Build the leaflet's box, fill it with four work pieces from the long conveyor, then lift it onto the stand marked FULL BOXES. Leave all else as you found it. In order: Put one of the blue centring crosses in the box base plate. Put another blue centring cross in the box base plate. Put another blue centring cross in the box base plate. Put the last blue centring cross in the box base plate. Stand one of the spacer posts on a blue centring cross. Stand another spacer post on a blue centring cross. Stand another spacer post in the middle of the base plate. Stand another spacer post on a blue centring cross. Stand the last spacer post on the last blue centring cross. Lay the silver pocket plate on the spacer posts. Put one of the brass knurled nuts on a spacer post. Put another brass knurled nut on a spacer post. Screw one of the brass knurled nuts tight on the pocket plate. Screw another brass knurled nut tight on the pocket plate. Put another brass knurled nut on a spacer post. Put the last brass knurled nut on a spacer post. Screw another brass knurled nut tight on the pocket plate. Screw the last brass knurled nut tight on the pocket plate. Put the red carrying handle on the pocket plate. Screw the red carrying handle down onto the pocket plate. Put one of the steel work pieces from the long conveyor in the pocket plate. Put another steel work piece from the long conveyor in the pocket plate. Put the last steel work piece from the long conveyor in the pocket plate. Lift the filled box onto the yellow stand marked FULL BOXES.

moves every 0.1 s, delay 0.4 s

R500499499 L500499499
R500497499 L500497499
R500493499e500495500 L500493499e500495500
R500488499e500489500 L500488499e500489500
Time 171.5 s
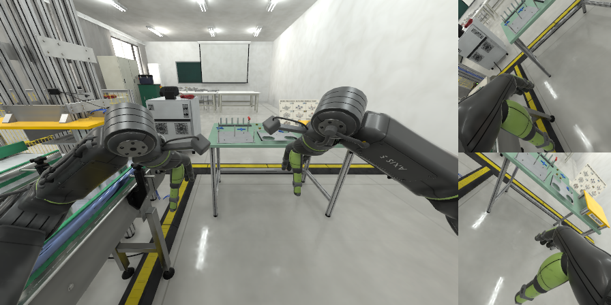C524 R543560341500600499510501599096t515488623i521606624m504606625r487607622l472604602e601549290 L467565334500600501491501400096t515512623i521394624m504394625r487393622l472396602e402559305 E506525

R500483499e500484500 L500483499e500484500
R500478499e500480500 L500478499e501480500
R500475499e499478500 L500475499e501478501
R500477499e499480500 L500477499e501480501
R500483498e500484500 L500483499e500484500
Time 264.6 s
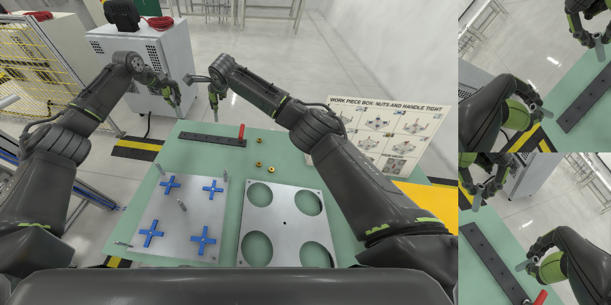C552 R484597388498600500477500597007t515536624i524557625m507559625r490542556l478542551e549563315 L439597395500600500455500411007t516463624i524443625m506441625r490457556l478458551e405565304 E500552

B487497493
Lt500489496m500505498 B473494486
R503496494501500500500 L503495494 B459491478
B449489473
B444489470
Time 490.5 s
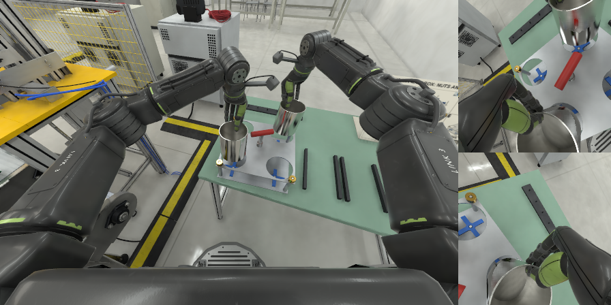C552 R558595390503594466492534594000t515533623i521546624m504547623r488547622l472548609e580548310 L507596356491595469476468408000t515466623i520453624m505452623r488453622l472451609e437557314 E500552

hold
hold
hold
R497496496
R496496495 L497496497
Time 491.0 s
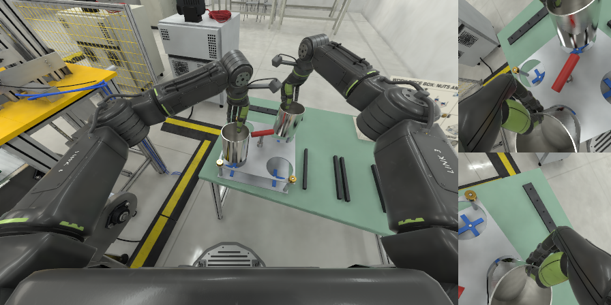C552 R558597390504594465492535593000t515533623i521546624m504547623r488547622l472548609e580549311 L508597356491595469476468408000t515466623i521454624m505452623r488453622l472451609e438557315 E500552

R497496494
hold
hold
L499497499499501501500
R499496498
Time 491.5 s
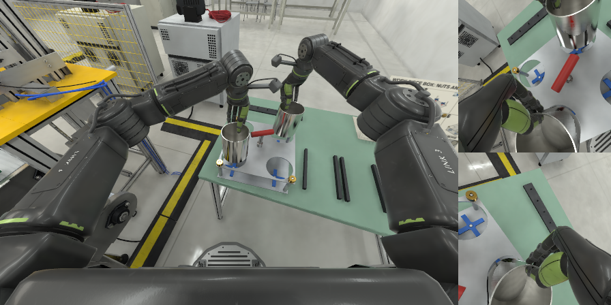C552 R557597389504594465492535593000t515533623i521546624m504547623r488547622l472548609e580549310 L508597356491595469476468408000t515466623i521454624m505452623r488453622l472451609e438557315 E500552

R499500498500500499500 L498501499499500501500
R500506497502500499500 L498507499500499501500
R501511497502500499500 L499512499500500502500
R501510498501500499500 L499511499500500502500
R500508498500500500500 L499509499500500501500
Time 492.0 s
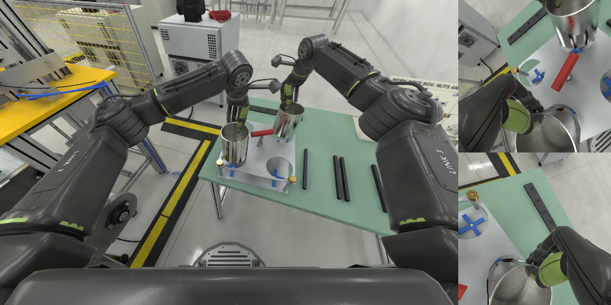C552 R557597389504594465492535593000t515533623i521546624m504547623r488547622l472548609e581549310 L508597356490595469476468409000t515466623i521454624m505452623r488453622l472451609e438557315 E500552

R499506498500500500500 L498507498
R498504497t501522492i498482491 L498506498t503477491
R498504497 L498505498
R499502498 L499502498
L499499499
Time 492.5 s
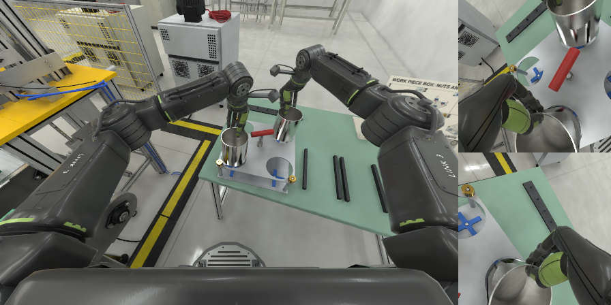C552 R558603389504595469492532595000t515533623i521546624m504547623r488547622l472548609e583552309 L507603357489595470477469408000t515466623i521454624m505452623r488453622l472451609e438560314 E500552

hold
hold
hold
L499496498
R499500497 L499500498
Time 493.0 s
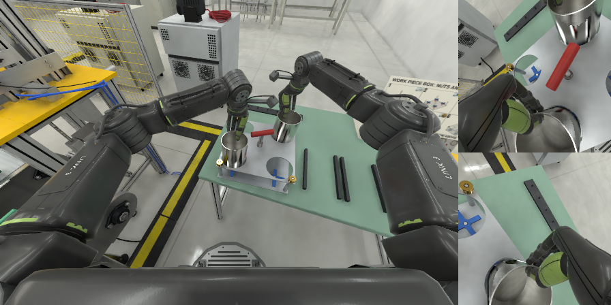C552 R558607389505595469492531595000t515533623i520545624m504546623r488547622l472548609e584554309 L507607357489595471477469408000t515466624i521454624m505452623r488453622l472451609e438563314 E500552

R499510497 L499510498
R499520497 L499520498
R498525497 L499524499
R498522497e494510500 L499522498
R499514497e494506500 L499515498e501507498
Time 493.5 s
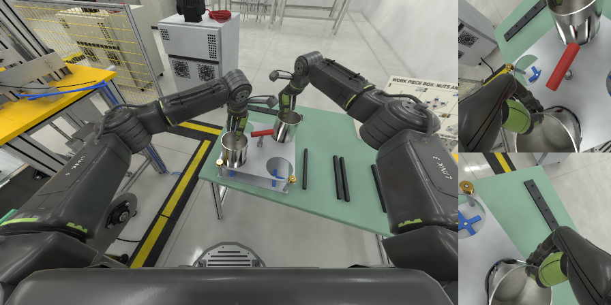C552 R558608389505595469492531595000t515533623i520545624m504546623r488547622l472548609e584555309 L507608357489595471477469408000t515466624i521454624m505452623r488453622l472451609e438564314 E500552

R500507498e494505500 L498508498499500500500e501503498
R499503498e492503501 L499503499e502501498
R498505497e492504501 L499504498e503503498
Re494501502 Le502501500
L499498499t504477491i497518490
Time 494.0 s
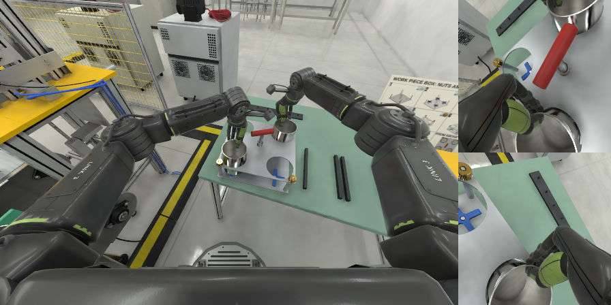C552 R558619389505595469492531595000t515533623i520545624m504546623r488547622l472548609e584559308 L507619356489595470477468408000t515466624i521454624m505452623r488453622l472451609e438569313 E500552

hold
hold
hold
hold
R499496499
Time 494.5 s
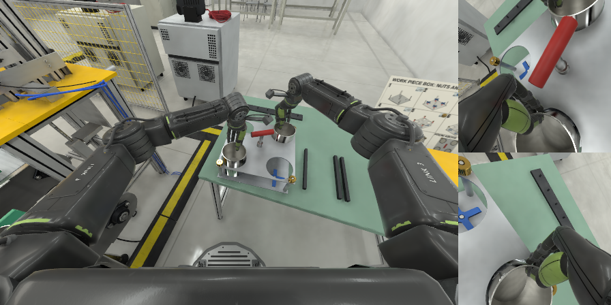C552 R558623389505595469492531595000t515533623i520545624m504546623r488547622l472548609e583561309 L507623357489595471476469408000t516466624i521454624m505452623r488453622l472451609e438571313 E500552

hold
hold
hold
Rt500517494i498486493m501494497 Lt502482494i498515493m500505498
Rt500513496i499488494m501495497 Lt502486496i498513494m500504498
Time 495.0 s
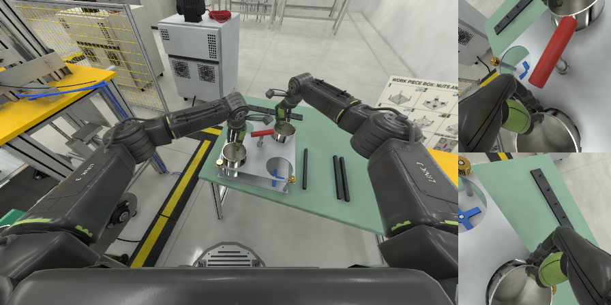C552 R558623389505595469492531595000t515533623i520545624m504546623r488547622l472548609e583561309 L507623357489595471476469408000t516466624i521454624m505452623r488453622l472451609e438571313 E500552

Rt500511497i499490495m501496498 Lt502489497i498511495m500503499
R499496498t500509498m500497499 Lt502490497i499510496m500502499
Rt500509498i500492496m500498499 Lt501491497i497509496
Rt501508498i502493498m499499500
Lt501492498i497507497
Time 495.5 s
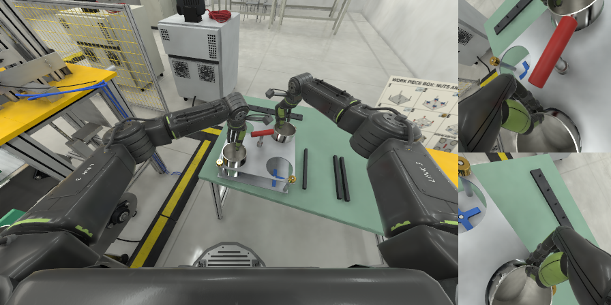C552 R558622389505595469492531595000t515532624i520545624m505547623r488547622l472548609e583562309 L507623357489595471476469408000t516467624i521454624m504453623r488453622l472451609e438571313 E500552

R499499498500500500500t500506499i501494498 L499499498500500500500t501494499i501504499m500502499
Rt500502499i499498499m500500499 Lt500498500i502502500m500499500
R499499497t500498500i498502500m501501500r500501500l500501500 L498499498500500500500t500501500i500499501m500498501r500499500l500499500
Rt500496500i498504500m501504500r500504500l500504500 Lt500503500i500494502m500496501r500496500l500496500
Rt500494500i499507501m500505500r500506500l499505500 Lt500505500i500494501m500495500r500494500l500495500
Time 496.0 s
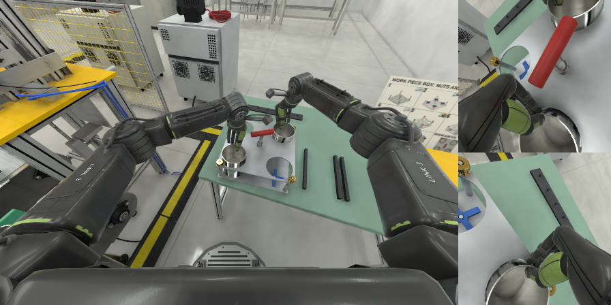C552 R558622390505595469493531595000t515531624i520546624m504547623r488547622l472548609e583561309 L507623357489595470477469408000t516469624i518455624m504452624r488453622l472451609e438571313 E500552

Rt500492500i499518501m500515501r500517500l499518501 Lt500509500i500478501m500487501r500483500l499480501
Rt501497500i500520501m500512501r500515501l500515500 Lt499504500i501476500m500489500l500484500
Rt501501501i501524501m500513502r500509500l501510500 Lt499499500i501473498m500490500r500491499
Ri504521501m499509502r500506500l501506499 Li502477499m500488501r500494500l501495500
Rt500502500i504519501 Lt500498500i502482500m500489502
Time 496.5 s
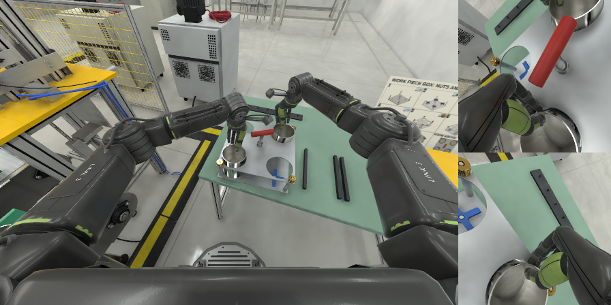C552 R558622390504595469492531595008t514526624i518549624m505551623r488552621l472553609e583562310 L507622357489595471476469408008t516473624i520453625m504448624r488448622l472447609e438571313 E500552

R499501499i503514501m499506501 L499501500i502486502m500490502
R499492499i503511502m500501500 L499493500
R499479500i500495502m500499500 L499482499i501492503m500494502
R500470499i498490502 L499473498i500500503m500501501
R499467497i498491501 L499467497i499510502m500505500e500483503
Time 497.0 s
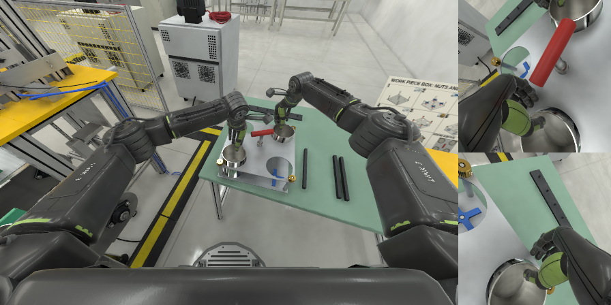C551 R558621390504595469492531595026t515526625i521567622m504567625r488567622l472569609e582561311 L508622358489595471476470408027t515474624i521430621m504434624r488433622l472430610e438570314 E500552

R499461497i499495500 L498462498i499512501e501477504
R499457498 L499457499i499509500
R499460499e495479502 L499460499e503487501
R499468499 L499469499m500501500e503485501
R499481498 L499483499
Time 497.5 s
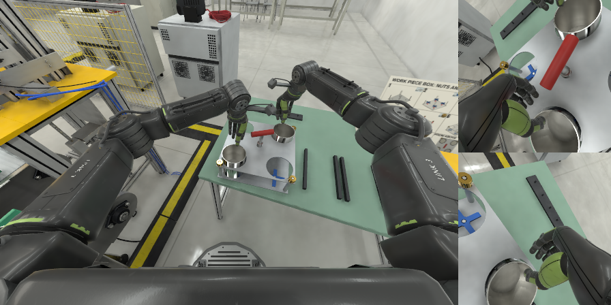C552 R558611390505595469492531595027t515526624i521569625m504567625r488567622l472570609e584557309 L508612357489595471476469408033t515474624i522424625m504429626r488432622l472430610e438565314 E500552

R499493498 L499493500
hold
hold
hold
hold
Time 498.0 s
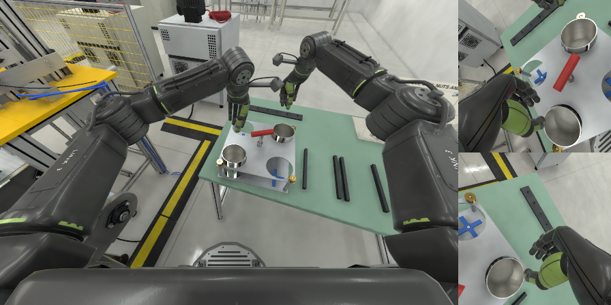C552 R558594390504595469492531595026t515526624i521568625m504567625r488567622l472570609e583547310 L508594357489595471476469408027t515474624i521433625m504432626r488432622l472430610e439556315 E500552

hold
R499499499
hold
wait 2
B500501502
B500503508
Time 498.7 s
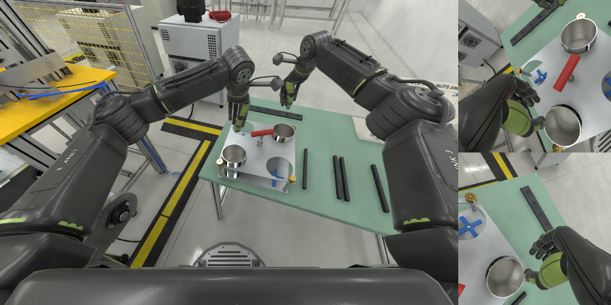C552 R558594390504595469492531595026t515526624i521568625m504567625r488567622l472570609e583547310 L508594357489595471476469408027t515474624i521433625m504433626r488432622l472430610e439555315 E500552

B500507517
B500511527
B499514536
B499518544
L498498498 B499521552
L499498498 B499523559
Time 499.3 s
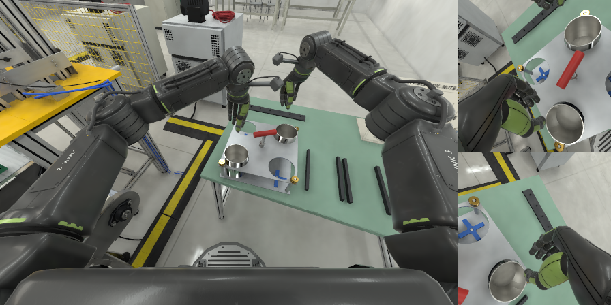C552 R557594390504595469492531595026t515526624i521568625m504567625r488567622l472570609e580547311 L507594357489595471476469408027t515474624i521433625m504433626r488432622l472430610e435556315 E500552

B498525564
B498528570
B498530575
B497531578
B497532580
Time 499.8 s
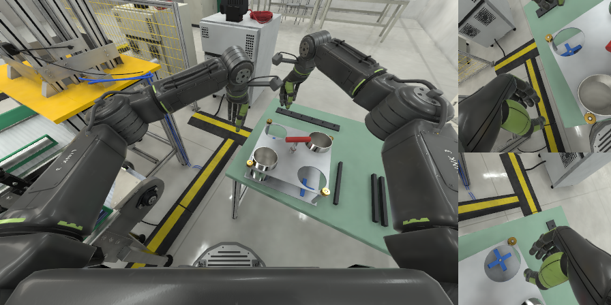C552 R558594390504595469492531595026t515526624i521568625m504567625r488567622l472570609e582547310 L507594357489595471476469408027t515474624i521433625m504433626r488432622l472430610e438555315 E500552

B497533582
B497533582
B497532581
B498531579
B498530576
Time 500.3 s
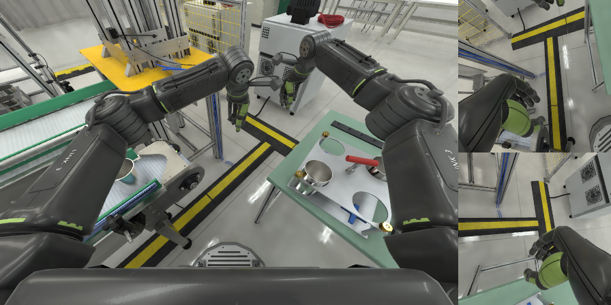C552 R558594389504595469492531595026t515526624i521568625m504567625r488568622l472570609e583547309 L507594357489595471476469408027t515474624i521433625m504433626r488432622l472430610e438555315 E500552

B498528572
B498526567
B498524561
B499522553
B499519546
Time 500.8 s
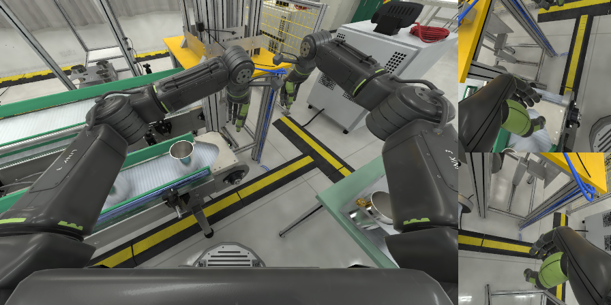C552 R558594389505595469492531595026t515526624i521568625m504567625r488568622l472570609e580547312 L508594357489595471476469408027t515474624i521433625m504433626r488432622l472430610e435555313 E500552

B499515538
B499511530
B500508520
B500505511
hold
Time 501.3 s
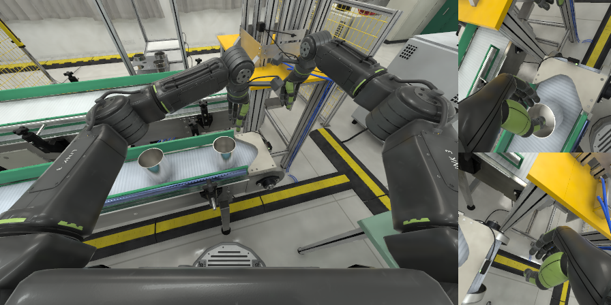C552 R558594390505595469492531595026t515526624i521568625m504567625r488568622l472570609e584547310 L508594357489595471476469408026t515474624i521433625m504433626r488432622l472430610e439555315 E500552

hold
hold
hold
hold
hold
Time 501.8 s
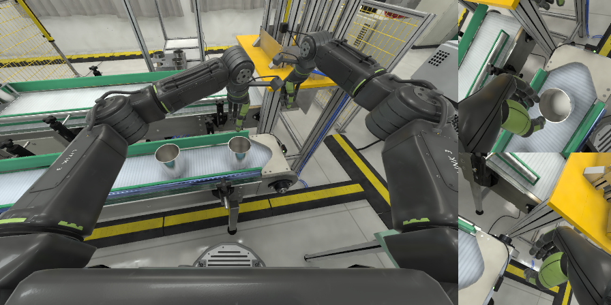C552 R558594390505595469492531595026t515526624i521568625m504567625r488568622l472570609e583547310 L508594357489595471476469408026t515474624i521433625m504433626r488432622l472430610e439555315 E500552

R488502494t500492500i500508500m500508500r500508500l500508500 L484503499500499500500t500508500i500492500m500492500r500492500l500492500
R477506490501498500500 L468507500500497499500
R468510487i500506500 L455509501500496499500
R462512486501498500500 L449511502500496499500
R460512485501497500500 L447511502500496499500
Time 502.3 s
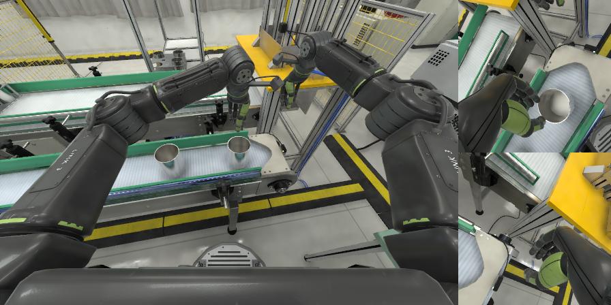C552 R558594390504595469492531595026t515526624i521568625m504567625r488567622l472570609e583547310 L508594357489595471476469408026t515474624i521433625m504433626r488432622l472430610e439555315 E500552

R461512485501497500500 L448512501500495499500e459508485
R460513484501497501500 L448512501500495499500e460505483
R460513484501497501500 L448512502500496499500
R460513484501497500500e484505505 L448512502500496499500
R460513485501498500500e481504506 L449511501500495499500
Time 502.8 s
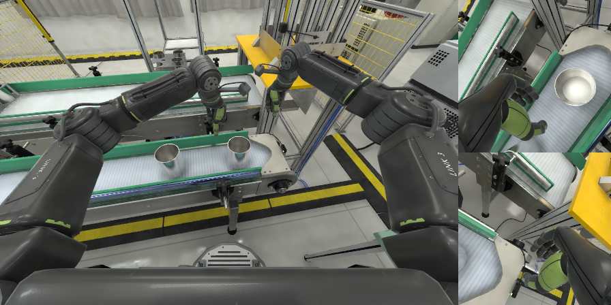C552 R540600383506595471488530595042t515519624i521575625m504575625r488575622l472577609e582552311 L482600358493595470483470406042t515482624i521425625m504425626r487424622l472422610e414562309 E500552

R462512486501498501500e483505504 L449511501500495499500
R465512486501497501500 L451512501500496499500
R471508488 L458508502501497499500
R478508490501498500500 L468507501500497500500
R489504494 L484503500
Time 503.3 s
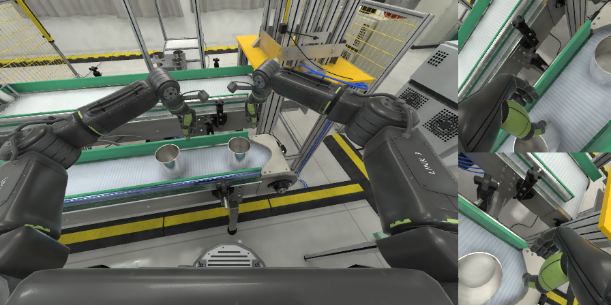C552 R518608375507596473483528595042t515518624i521575625m504575625r488575622l472577609e574555313 L455607359498595470491470405042t515482624i521425625m504425626r487424622l472422610e395565298 E500552

hold
hold
L501498499
hold
hold
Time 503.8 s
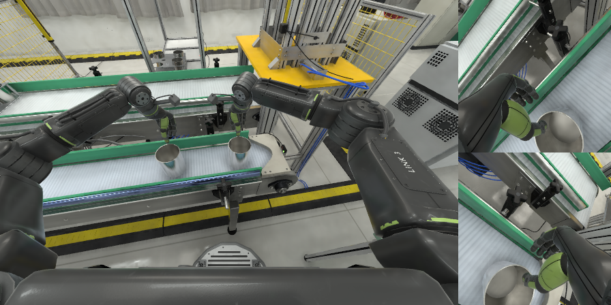C552 R506613371508596474480527594042t515518624i521575625m504575625r488575622l472577609e570557314 L438612360500595470495470405042t515482624i521425625m504425626r487424622l472422610e389566291 E500552

R501498500 L502499500
R502498500
hold
R502499499
L501498499
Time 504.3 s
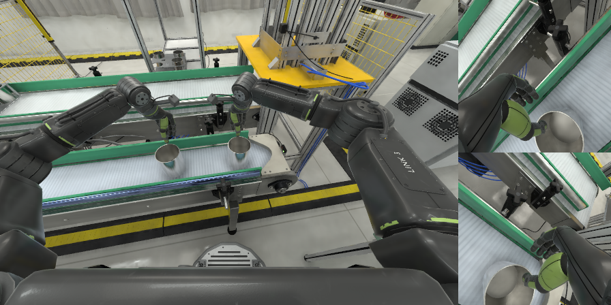C552 R506613371507596474480527594042t515518624i521575625m504575625r488575622l472577609e569557314 L437612360500595470495470405042t515482624i521425625m504425626r487424622l472422610e389566291 E500552

hold
R501503498500500501500 L502503499501500500500
R500510496499500503500 L502512498502500500500
R500516496499500504500 L502518497
R501518497 L501518497
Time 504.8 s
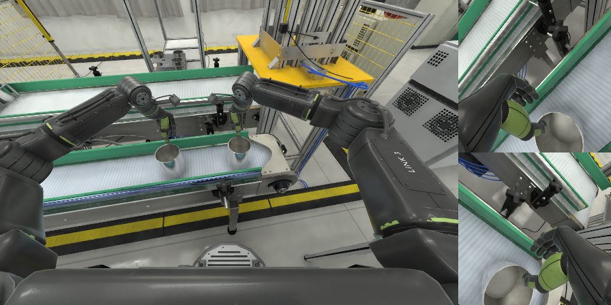C552 R506613371507596474480527594042t515518624i521575625m504575625r488575622l472577609e569557314 L438612361500595470495470405042t515482624i521425625m504425626r487424622l472422610e389566292 E500552

R501517498 L501518498
R501517499 L501518499
R500515499 L501516499
R501512499 L501512499
R501507499e497501501 L501507499
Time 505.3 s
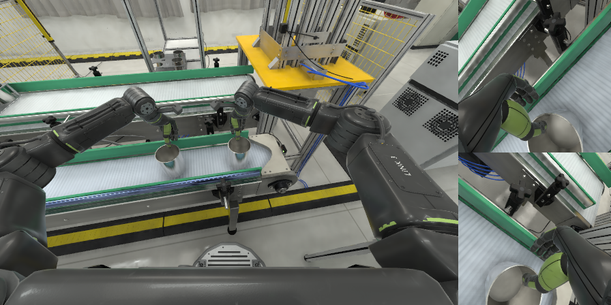C552 R506620371504596473479527594042t515518624i521575625m504575625r488575622l472577609e571561314 L438620360500596472495472404042t515482624i521425625m504425626r487424622l472422610e389569290 E500552

L501502499
R501499499
hold
Rt500505500i500495500m500495500r500495500l501495500 Lt500494500i500505500m500505500r500505500l500503500
L501499499
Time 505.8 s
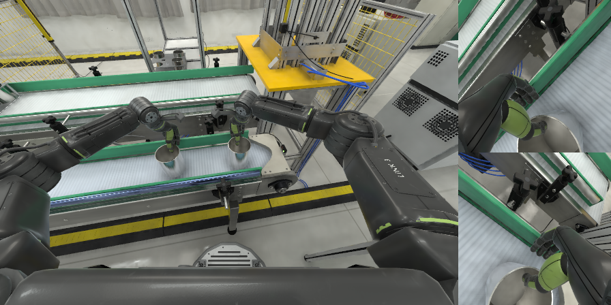C552 R506627371504596473479527594042t515518624i521575625m504575625r488575622l472578609e570564313 L438626360500596472495472404042t515482624i521425625m504426625r487424622l472422610e389572290 E500552

Rt500505500i500495500m500495500r500494500l500495500 Li500505500m500505500r500505500l500503500
R501499498t500504500i500495500m500495500r500494500l500495500 Lt500496500i500505500m500505500r500505500l500503500
Rt500504500i500495500m500495500r500494500l500495500 Lt500496500i500505500m500505500r500505500l500504500
Rt500504500i500495500m500495500r500494500l500495500 Lt500496500i500505500m500505500r500505500l500504500
Rt500504500i500495500m500495500r500494500l500495500 Lt500501500i500506500m500506500r500505500l500504500
Rt500504500i500495500m500495500r500494500l500495500 Lt500501500i500506500m500506500r500505500l500505500
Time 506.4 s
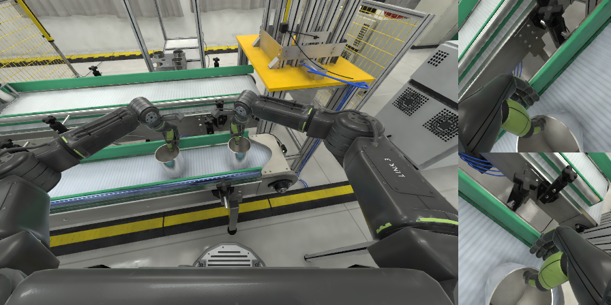C552 R506627371504596473479527594031t515524624i521570625m504570625r488569622l472572609e570564313 L438627360500596472495472404031t515476624i521430625m504431626r488429622l472425610e389572290 E500552

Rt500504500i500495500m500494500r500494500l500495500 Li500506500m500506500r500506500l500506500
Rt500499500i500495500m500494500r500494500l500495500 Li500506500m500506500r500506500l501506500
Ri500495500m500494500r500494500l500495500 Li500506500m500506500r500506500l501506499
Ri500494500m500494500r500494500l500495500 Li500506500m500506500r500506500l500506499
Ri500494500m500494500l500495500 Lt500498500i500505500m500503500r500507500l500507500
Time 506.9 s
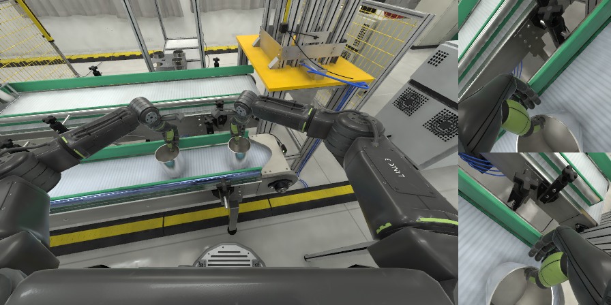C552 R506627371504596473479527594019t515528624i521562625m504562626r488561622l472564609e570564313 L438627360500596472495472404021t515475624i521438626m504439626r488437622l472431610e389572290 E500552

Ri500494500l500495500 Lt501489498i499505498m500502498l500508500
Rt501511498i499496498m500498498 Lt502479494i499509495m500504497r500506500l500509500
Rt502522494i499491496m501496497 Lt503470489i499512493m500506496
Rt503530489i499488493m501493496r500496500l501495500 Lt503473489i499510495m500506497
Rt503528489i499489495 Lt502478491i499512495m500506498l501502500
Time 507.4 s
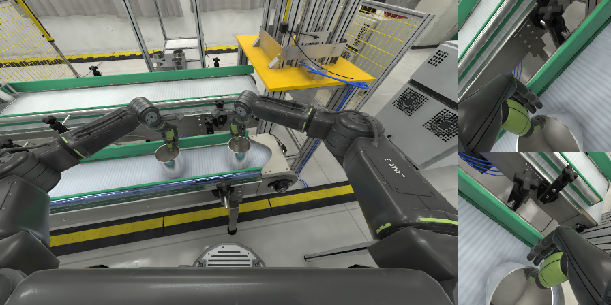C552 R506627371504596473479527594011t515527625i521553626m504552626r488551622l472556609e570564313 L438627360500596472495472404012t515474625i521448626m504448626r487448622l472442609e389572290 E500552

Ri499487494m500494498 Lt503478491i499513495m501506498
Lt503477490i501514494m501507497
Ri501486493 Lt503476490m501507497
Rm501494497
R502497499 L501497499
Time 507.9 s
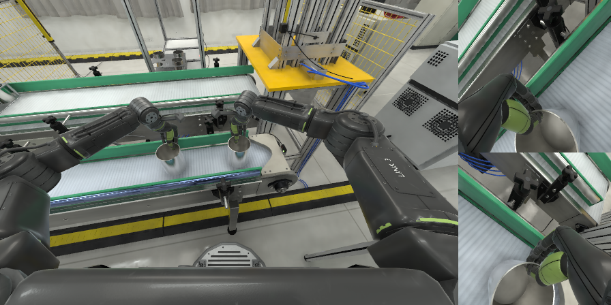C552 R506627371504596473479527594000t516536623i520549624m504549623r487548622l472550610e570564314 L438627360500596472495472404000t515464622i519452623m504451624r487452622l472450609e389572290 E500552

R501493499 L501493499
R500486499 L500486499e500492503
R500478499 L501478499e499488503
R501471499 L501471499
R501467498 L501467498i500515493
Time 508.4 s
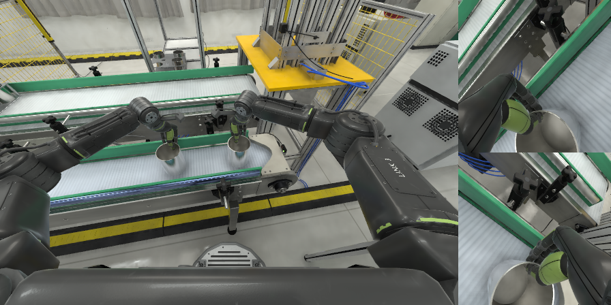C552 R506626371504596474479527594000t516537623i522548624m505548624r488547622l473549609e570564313 L438626360500596472495472404000t515465623i519453624m504451624r487453622l473451609e389572290 E500552

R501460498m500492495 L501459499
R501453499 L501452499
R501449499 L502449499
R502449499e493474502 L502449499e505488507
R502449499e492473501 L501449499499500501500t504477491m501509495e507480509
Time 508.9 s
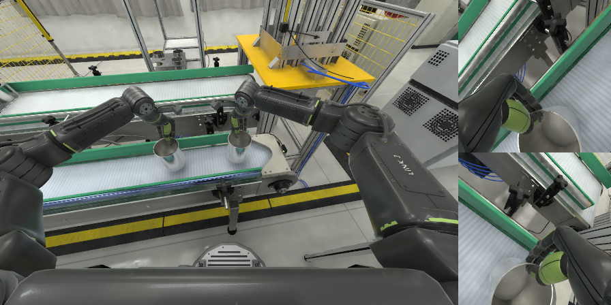C552 R506615370504597474479526594000t516537623i522549624m505550625r488547622l473549609e572557313 L438615360500596473495473404000t515464623i521452624m504451625r487453622l473451609e388566290 E500552

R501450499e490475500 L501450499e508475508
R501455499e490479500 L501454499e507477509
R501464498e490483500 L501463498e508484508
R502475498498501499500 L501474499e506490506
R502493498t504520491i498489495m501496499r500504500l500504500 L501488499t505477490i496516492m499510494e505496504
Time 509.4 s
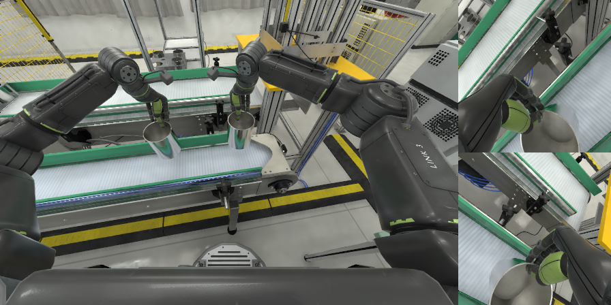C552 R506592370503597474479526594000t516537623i522549624m504549624r488547622l473549609e572547313 L438592360500596473495473404000t514464623i523452625m504449625r487453622l473451609e389558292 E500552

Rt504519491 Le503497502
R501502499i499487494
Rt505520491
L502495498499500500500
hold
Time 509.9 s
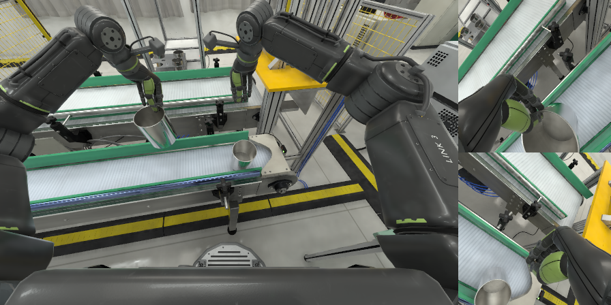C552 R506576371504596473480527594000t513544621i521548624m504547623r488548622l473549609e569539314 L438577360500596473495473404000t515464623i523452625m505450625r487453622l473451609e391551295 E500552

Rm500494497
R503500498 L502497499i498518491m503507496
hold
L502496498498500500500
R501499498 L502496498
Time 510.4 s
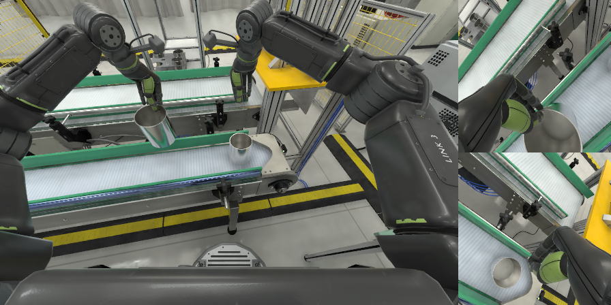C552 R506576370504596473480527594000t512543622i517550625m505548624r488551622l473553609e568538313 L438576360500596473495473404000t515464623i521451625m502452624r487453622l473451609e391550295 E500552

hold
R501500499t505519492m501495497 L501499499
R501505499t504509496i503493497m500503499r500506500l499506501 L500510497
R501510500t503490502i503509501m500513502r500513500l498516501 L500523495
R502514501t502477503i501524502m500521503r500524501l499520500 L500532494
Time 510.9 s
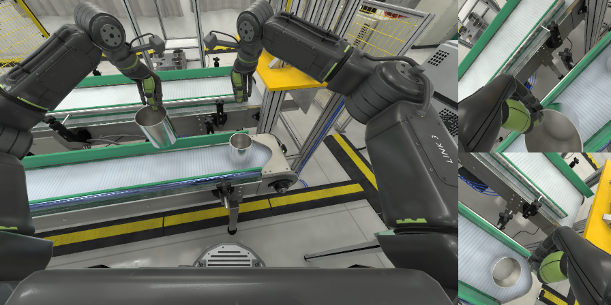C552 R507576370504596473480528594000t512543621i517550625m504548624r488551622l473553609e569539313 L439576360500596472495472404000t516464623i520452625m505451624r487453622l473451609e391550295 E500552

R502517501501500500500t502476503i501519501m500523502r500517500l501515499 L499536494
R502521501i501514499m500513499r500510499l501510499 L499538494
R502522501i501506499m500506498 L499538494
R502523501 L500537494
R502524502m500501500e500510500 L500536494
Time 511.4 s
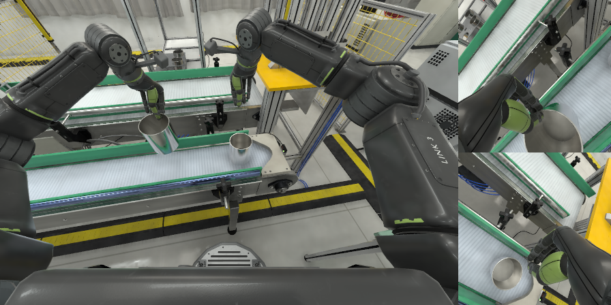C552 R506580371504596473480528594010t515535623i520559626m504560626r487565622l471567610e569541314 L438586359500596472495472404000t516465623i520452625m505451624r487453622l473451609e389555293 E500552

R502524502 L499532495498500500500
R502523502 L499527498497500500500e502509499
R502523502500499500500 L500519501495500500500e505506503
R502522502 L501512504494500500500e508504507
R502520501 L502509505494500500500e510502510
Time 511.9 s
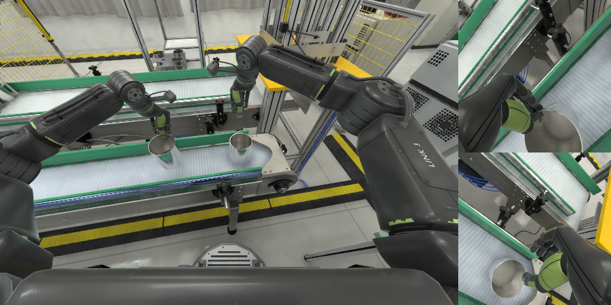C552 R507593373504596473480527594040t515519624i521574625m504574625r487575622l472577609e570547314 L437608356500596472495472404000t516465623i520452625m505451624r487453622l473451609e386564289 E500552

R501515501 L501507505494500500500
R501513500 L501506503495500500500
R501510499 L501506500498500500500t503483494i499514493m499506497
R501505499 L501503498t501494498i500505498m500502499
R501501498501500500500 L500501498t500501500i500498500m500498500r500499500l500499500
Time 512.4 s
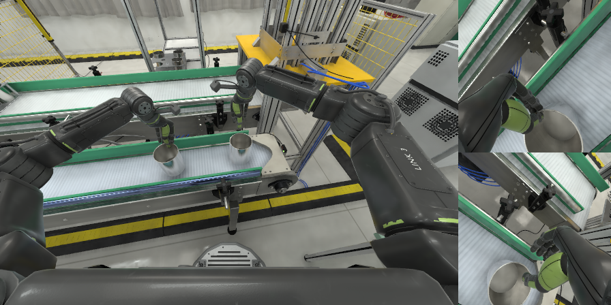C552 R507606374504596473479527594041t515519624i521574625m504575625r487575622l472577609e569553314 L437620357500594465495465407000t516465623i520452625m505451624r487453622l473451609e389568290 E500552

Lt501503500i500496501m501496501r500496500l500496500
Lt501505500i500492502m500494501r500494500l500495500
Lt500516500i500477500m501484501r500479500l500478500
Li500477499m500480501r500475501l500476500
Lt499508500i500485499r500482500
